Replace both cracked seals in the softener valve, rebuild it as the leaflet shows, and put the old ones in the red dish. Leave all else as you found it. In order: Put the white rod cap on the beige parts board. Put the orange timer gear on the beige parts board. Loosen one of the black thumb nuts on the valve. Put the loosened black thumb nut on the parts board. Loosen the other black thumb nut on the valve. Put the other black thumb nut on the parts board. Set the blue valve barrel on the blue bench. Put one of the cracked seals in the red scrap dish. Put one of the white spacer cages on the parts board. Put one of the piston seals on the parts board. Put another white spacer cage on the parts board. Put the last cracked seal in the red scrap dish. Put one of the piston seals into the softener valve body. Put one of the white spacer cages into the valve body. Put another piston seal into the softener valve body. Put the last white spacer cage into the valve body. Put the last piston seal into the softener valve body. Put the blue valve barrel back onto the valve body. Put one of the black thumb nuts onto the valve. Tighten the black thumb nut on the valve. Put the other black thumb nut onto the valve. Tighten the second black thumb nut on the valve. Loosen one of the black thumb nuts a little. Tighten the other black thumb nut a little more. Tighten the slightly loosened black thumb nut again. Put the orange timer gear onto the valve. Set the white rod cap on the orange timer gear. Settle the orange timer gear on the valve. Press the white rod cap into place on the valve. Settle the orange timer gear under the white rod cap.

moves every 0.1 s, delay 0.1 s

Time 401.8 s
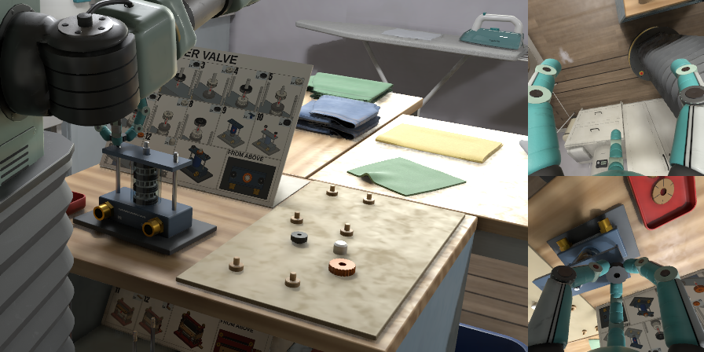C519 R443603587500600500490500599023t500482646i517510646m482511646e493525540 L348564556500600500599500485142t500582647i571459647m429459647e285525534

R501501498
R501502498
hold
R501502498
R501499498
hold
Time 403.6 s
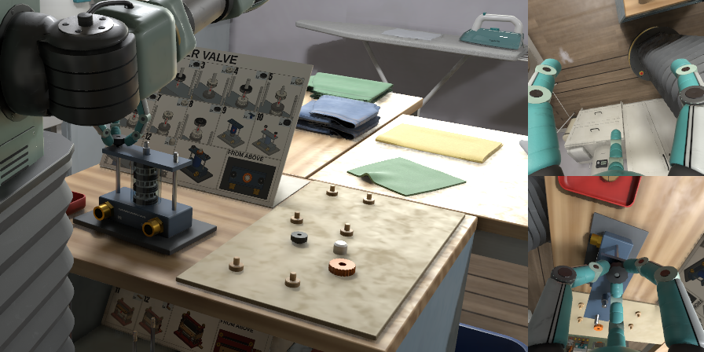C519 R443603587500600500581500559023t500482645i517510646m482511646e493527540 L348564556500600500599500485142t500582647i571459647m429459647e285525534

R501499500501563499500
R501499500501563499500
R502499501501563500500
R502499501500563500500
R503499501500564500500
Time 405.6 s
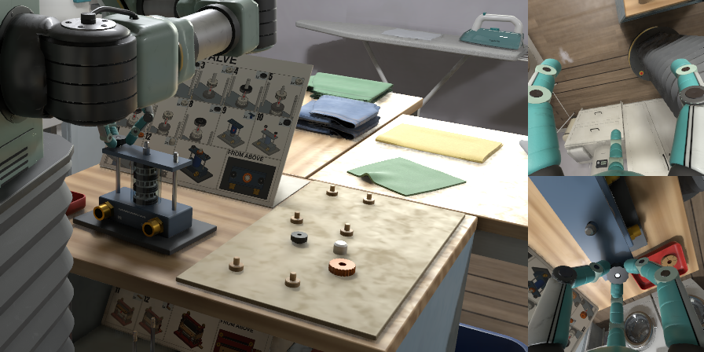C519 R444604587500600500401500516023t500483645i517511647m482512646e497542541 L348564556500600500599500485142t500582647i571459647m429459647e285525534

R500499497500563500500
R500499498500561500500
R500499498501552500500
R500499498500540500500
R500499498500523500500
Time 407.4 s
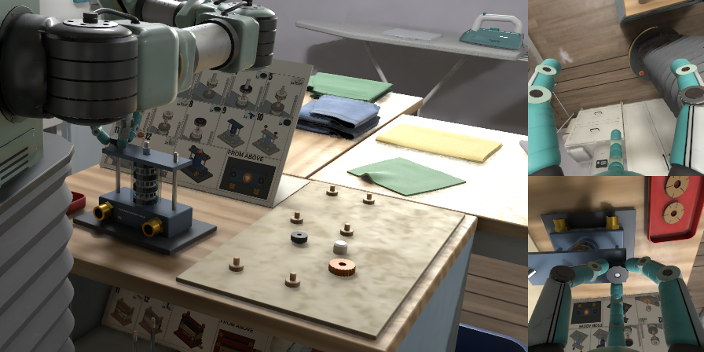C519 R443604587501600500456501590030t500479646i520512647m480513646e497548541 L348564556500600500599500485142t500582647i571459647m429459647e285525534

Rt500497500i502501500m500499500
Rt500497500m500499500
hold
R501499499500498500500m499500501
R501499499500487500500t500499501
R501499499500473500500t500499500
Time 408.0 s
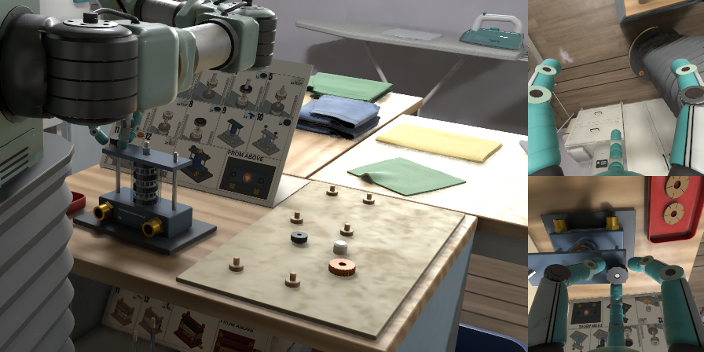C519 R443604587501600500455501589035t500475646i522514647m478513647e497548541 L348564556500600500599500485142t500582647i571459647m429459647e285525534

R501498499500456500500t500499500i500499500
R501498498500445500500
R501498498500438500500
R501498498500436501500
R501499498499436501500
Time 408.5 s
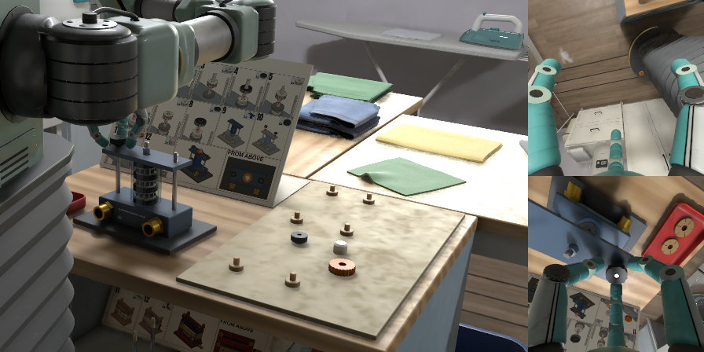C519 R443604587501600500406501534036t500474646i522513647m478513647e497542541 L348564556500600500599500485142t500582647i571459647m429459647e285525534

R501499499500436500500
R501499499500436500500
R500498499500436500500
R501498498500436500500
R501499499500436500500
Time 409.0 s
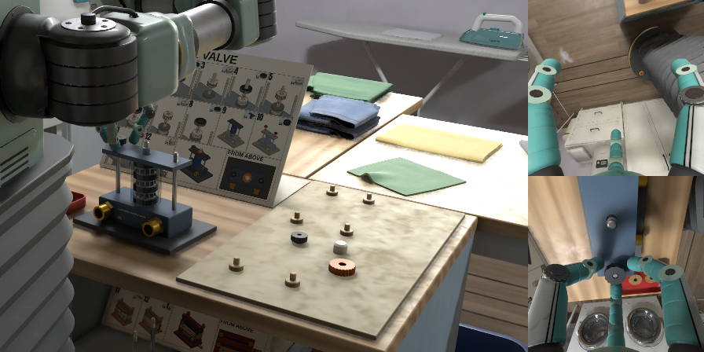C519 R443604587501600500420500440036t500474646i522513647m478513647e496537541 L348564556500600500599500485142t500582647i571459647m429459647e285525534

R501499499500436500500
R501499499499436500500
R501498499499436500500
R501498499500436501500
R501498499500436501500
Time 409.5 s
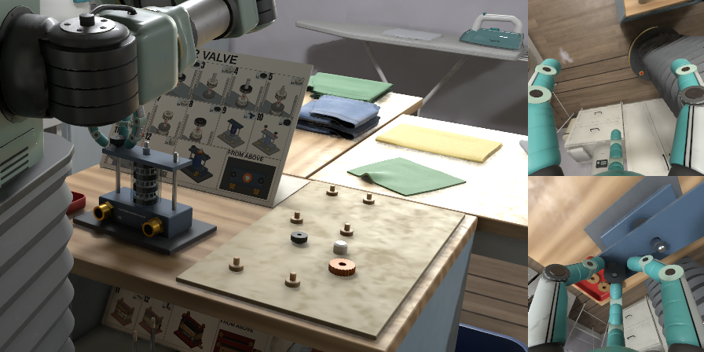C519 R443604587501600499508499400036t500474646i522513647m478513647e495533541 L348564556500600500599500485142t500582647i571459647m429459647e285525534

R501498499500436500500
R501498499500436500500
R501499499500436500500
R501498498500436500500
R501498498500436500500
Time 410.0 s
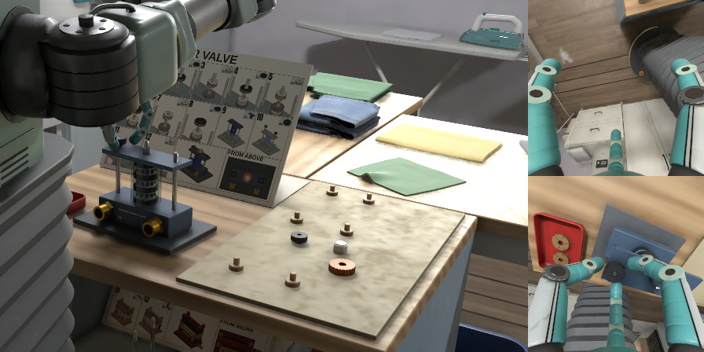C519 R443603587501600500588499452036t500474646i522513647m478513647e494529540 L348564556500600500599500485142t500582647i571459647m429459647e285525534

R501498498499436500500
R501499499499436500500
R501499499500436501500
R501499499500436501500
R501498499500436500500
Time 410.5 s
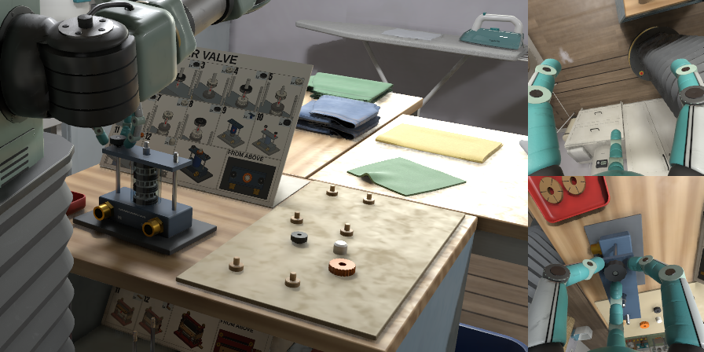C519 R443603587501600500588500548036t500474646i522513647m478513647e494527540 L348564556500600500599500485142t500582647i571459647m429459647e285525534

R501498499500436500500
R501498499500436500500
R501499498499438500500
R501499498499447500500
R500499498500459500500
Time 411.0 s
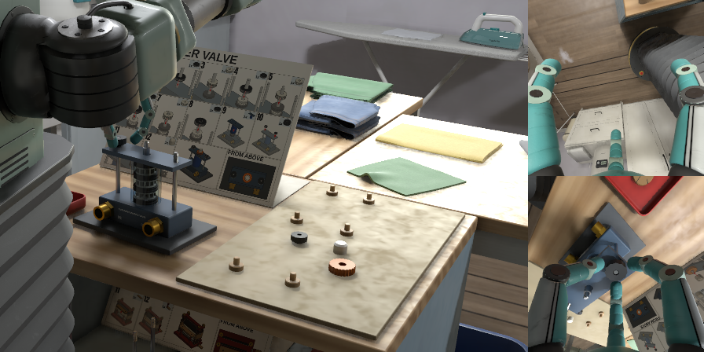C519 R444603587501600500508500600036t500474646i522513647m478513647e493525540 L348564556500600500599500485142t500582647i571459647m429459647e285525534

R500498498500476500500
R500499498500489500500
hold
hold
hold
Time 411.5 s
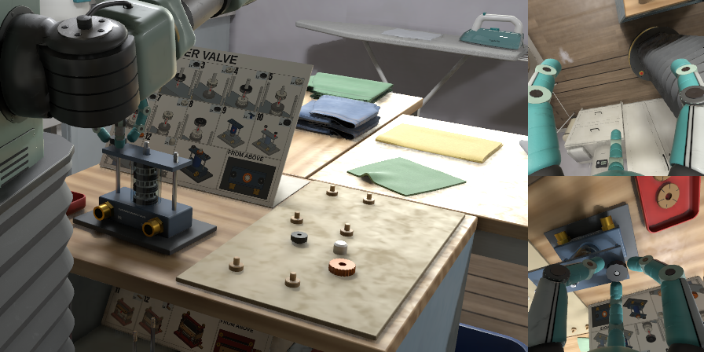C519 R443603587501600500479500598036t500474646i522513647m478513647e492525540 L348564556500600500599500485142t500582647i571459647m429459647e285525534

Rt500504500i496498500m504497500
Ri495497500m505497500
Rt500505500i495497499m505497499
Rt500505500i499500499m505497499
Rt500505500m505497499
Rt500502499i494496498m505497498
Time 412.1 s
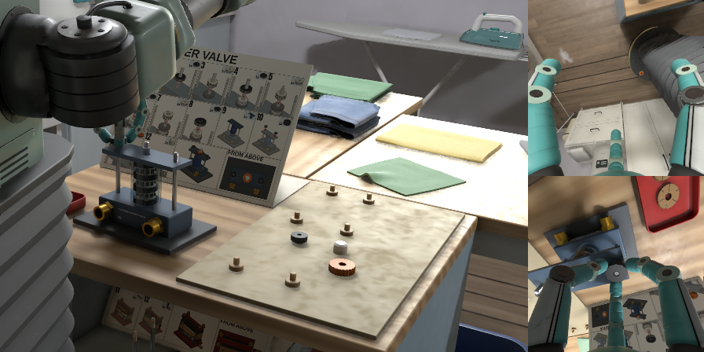C519 R443603587501600500479500598026t500480647i520512647m483510647e492525540 L348564556500600500599500485142t500582647i571459647m429459647e285525534

Rt500506497i487492495m510494495
Rt500509495i483490492m513492492
R501498498500502500500i485491492
R501498498500513500500i486491493
R501498498500527500500m512493494
R501498498501544500500t500510495i485491492m513493493
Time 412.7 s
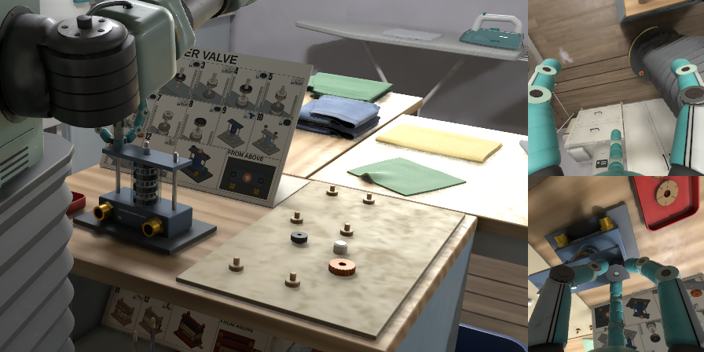C519 R443603587501600499493501600024t500480646i518510647m484509646e492525540 L348564556500600500599500485142t500582647i571459647m429459647e285525534

R501498498501555500500i484491492
R501498498501562500500t500511495m514492493
R501498499500564500500t500512495i483491491m515491492
R501498499500564500500t500513494i481490490m516490491
R501498499501564500500t500514493i480489489m517490490
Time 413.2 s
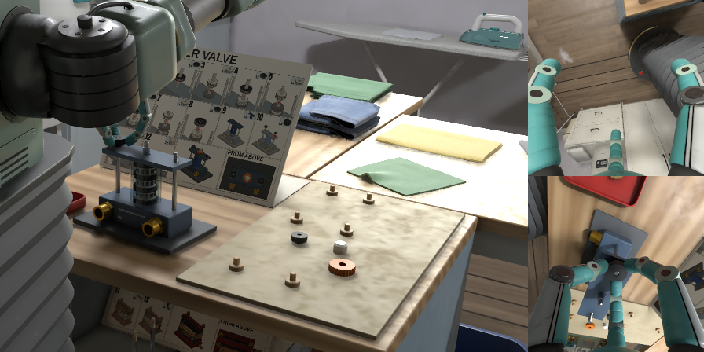C519 R443603587501600499575500566023t500480646i518510646m484509646e493527540 L348564556500600500599500485142t500582647i571459647m429459647e285525534

R501498499501564500500
R502498499501564500500
R502498499500564500500
R502498499500564500500
R502498499500564499500
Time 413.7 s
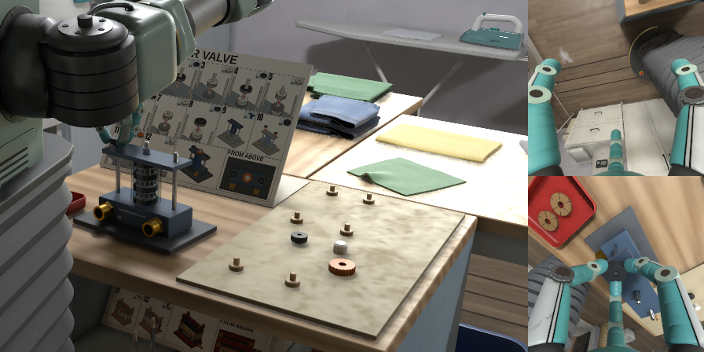C519 R443604587500600499596500473023t500480646i517510646m484508646e494529540 L348564556500600500599500485142t500582647i571459647m429459647e285525534

R502498499501564499500e501510502
R502499499501564499500
R502499499501565500500
R502499499501565500500
R503498499500564500500i483488490m518492491
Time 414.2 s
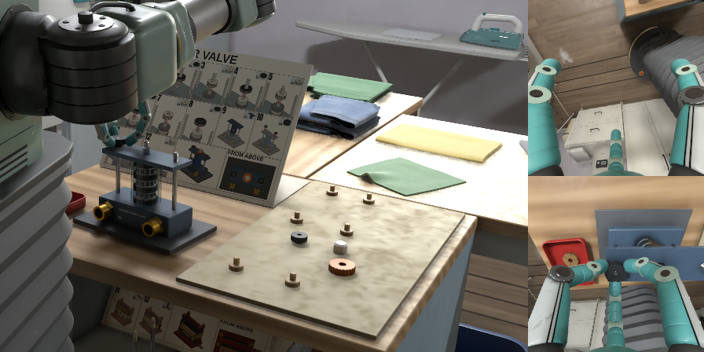C519 R443604587500600500529500404023t500480646i517510646m483508646e495533541 L348564556500600500599500485142t500582647i571459647m429459647e285525534

R503498499500564500500
R503498499500564500500
R503499498500564499500
R503498498500564499500
R503498498500565499500
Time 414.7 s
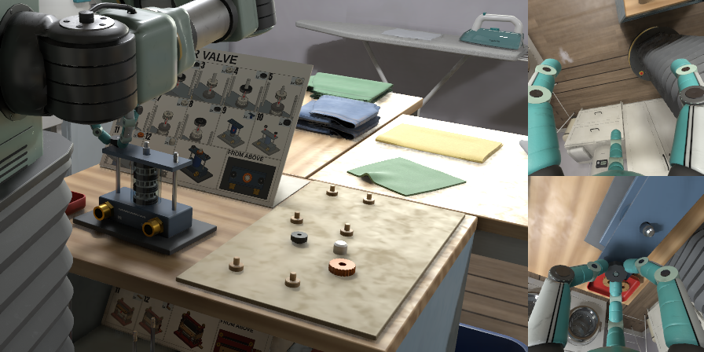C519 R443604587500600500436500423023t500480645i517510646m483509646e496536541 L348564556500600500599500485142t500582647i571459647m429459647e285525534

R503498498501565500500t500514494m519491490
R503499498501564500500
R503499497500564500500
R502499497500564500500
R502499497500564499500i481487489m518489490
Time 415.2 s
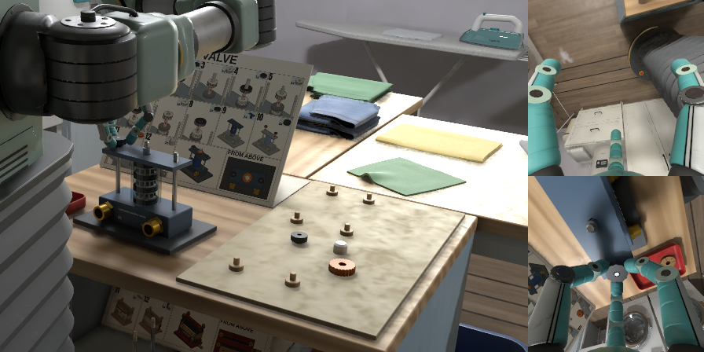C519 R443604587500600500401500513023t500481646i518511647m484511646e497541541 L348564556500600500599500485142t500582647i571459647m429459647e285525534

R501499497500564499500
R501499497500562500500
R501499497500553500500
R501499497500541500500
R501499498500524500500
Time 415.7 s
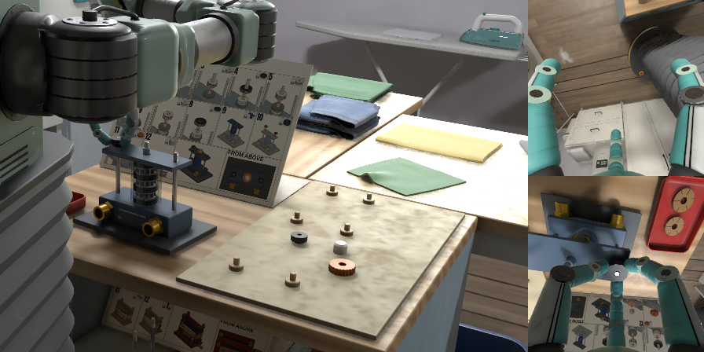C519 R444604587500600500447500585023t500481646i519510647m485510646e497546541 L348564556500600500599500485142t500582647i571459647m429459647e285525534

R501499498500511500500i480488489m516489490
hold
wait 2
Rt500507497i490494495m508494496
Rt500501500i500499500m501500500
Rt500499500i501501500m499501500
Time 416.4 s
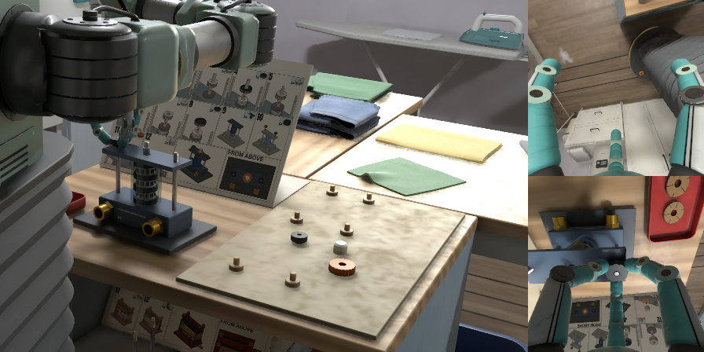C519 R444604587500600500455500589026t500479646i520511647m483511647e497547541 L348564556500600500599500485142t500582647i571459647m429459647e285525534

Rt500497500i502501500m498501500
Rt500496500i503501500m497501500
hold
Rt500499500
Rt500499500i500501500m497501500
R500498498500493500500t500499500m497501500
R500498498500480500500
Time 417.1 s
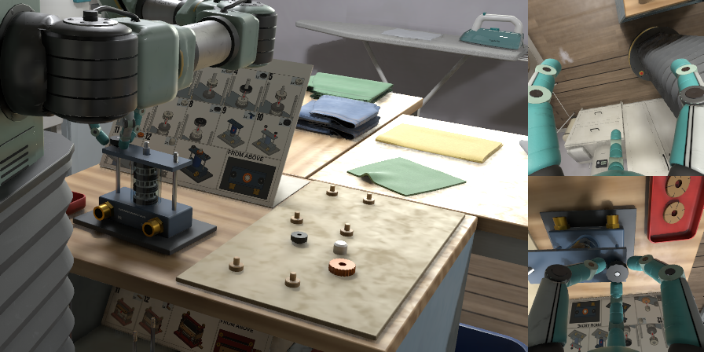C519 R444604587501600500455500589033t500476646i523513647m480512647e497547541 L348564556500600500599500485142t500582647i571459647m429459647e285525534

R501498498500464500500t500499500
R501499499500450500500
R502499499500441500500
R501498500500437500500
R501499499500436500500
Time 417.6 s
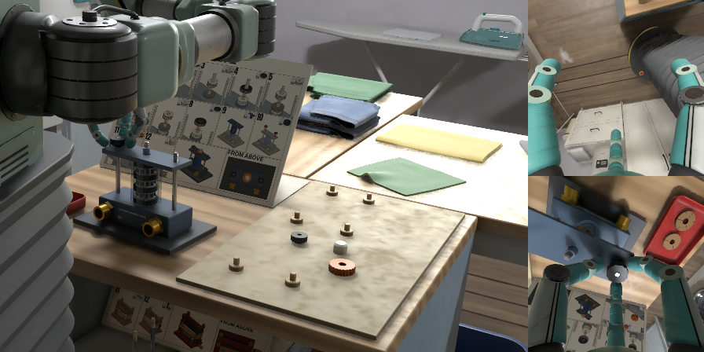C519 R444604587501600500409501542035t500474646i522513647m478513647e497542541 L348564556500600500599500485142t500582647i571459647m429459647e285525534

R500498499499436500500
R501499498499436500500
R501498499500436501500
R501499498500436501500
R501499498500436500500
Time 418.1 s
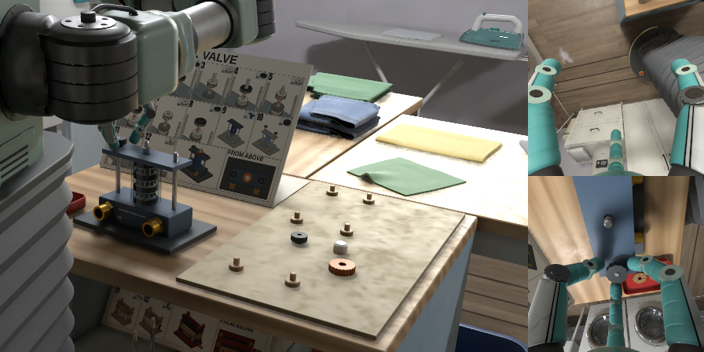C519 R443604587500600500415500447035t500474646i522513647m478513647e496537541 L348564556500600500599500485142t500582647i571459647m429459647e285525534

R501499498500436500500
R500499499500437500500
R500498499500437500500
R500498499500436500500
R501498498499436500500
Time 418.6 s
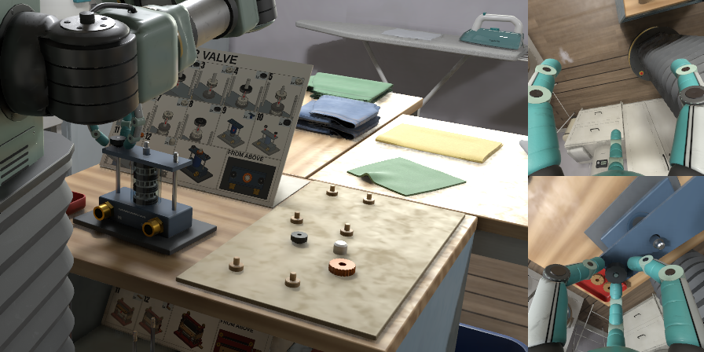C519 R443604587501600500498500400035t500474646i522513647m478513647e495533541 L348564556500600500599500485142t500582647i571459647m429459647e285525534

R501499498500436500500
R501499498500436500500
R501499498500436500500
R501498498499436500500
R501498499499436500500
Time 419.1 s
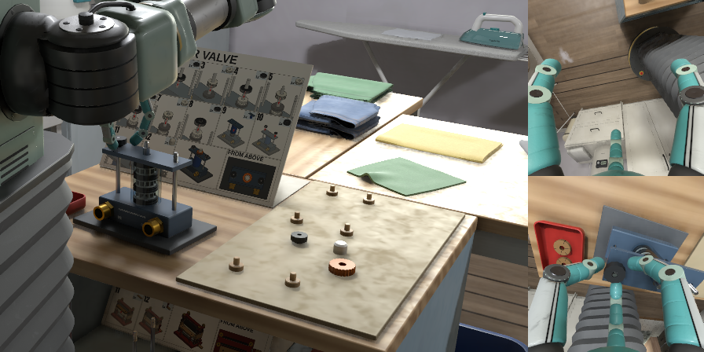C519 R443604587501600500583499445035t500474646i522513647m478513647e494529540 L348564556500600500599500485142t500582647i571459647m429459647e285525534

R501499499499436501500
R501499499500436501500
R501499498500436501500
R501498498500436500500
R501499498500436500500
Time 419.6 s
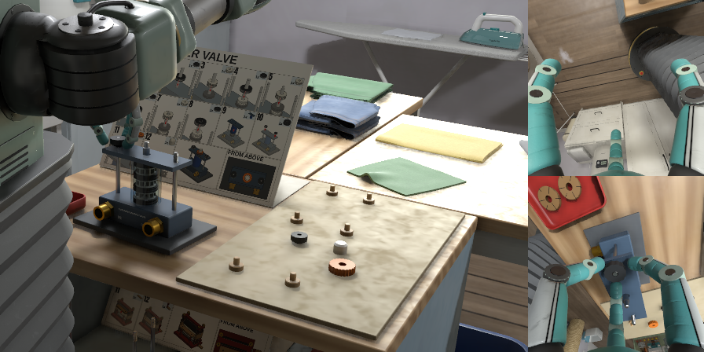C519 R443604587500600500592500540035t500474646i522513647m478513647e493527540 L348564556500600500599500485142t500582647i571459647m429459647e285525534

R501499498500436500500
R501499498500436500500
R500499499500436500500
R500499499499442500500
R500499498499453500500
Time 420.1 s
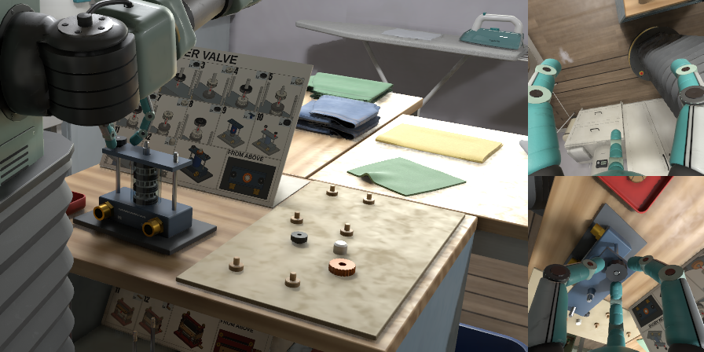C519 R443604587501600500516500599035t500474646i522513647m478513647e493525540 L348564556500600500599500485142t500582647i571459647m429459647e285525534

R501498498500468500500
hold
hold
hold
R500499499500500500500
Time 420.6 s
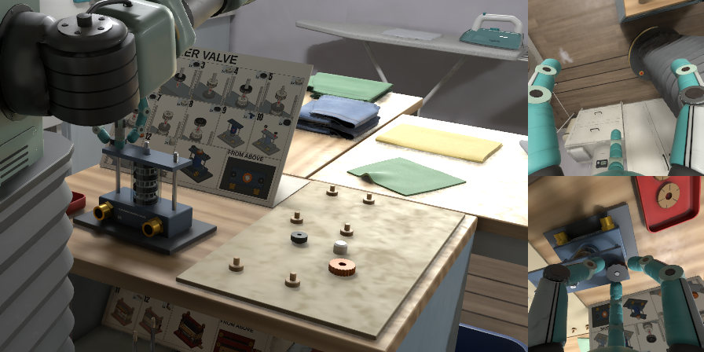C519 R444604587501600500479500598035t500474646i522513647m478513647e493524540 L348564556500600500599500485142t500582647i571459647m429459647e285525534

hold
hold
R501499498t500504500i494497499m504497500
hold
Rt500504501i495497500m505497500
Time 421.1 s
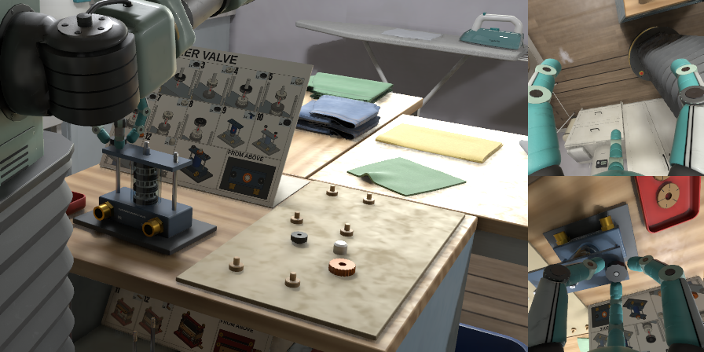C519 R443604587501600500479500598031t500476646i520512647m480512647e492524540 L348564556500600500599500485142t500582647i571459647m429459647e285525534

Rt500504500i500499500m505497500
Rt500505500m501500500
Rt500503499i495497498m504498498
Rt500508496i487493494m511494494
Rt500511495i483490492m515491492
R501499499500507500500m515491492
R501498499500520500500t500510495i484491492
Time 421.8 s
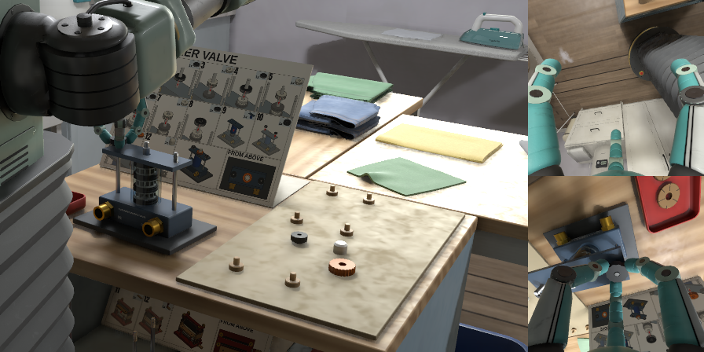C519 R443604587501600500480500598024t500481646i518510647m483509646e492524540 L348564556500600500599500485142t500582647i571459647m429459647e285525534

R501499499500536500500t500511495m516492492
R501499498500550500500i482492492
R501499499501559500500i482492491
R501498499501563500500t500512495i481492491
R501498499501564500500t500513494i479492490m517490491
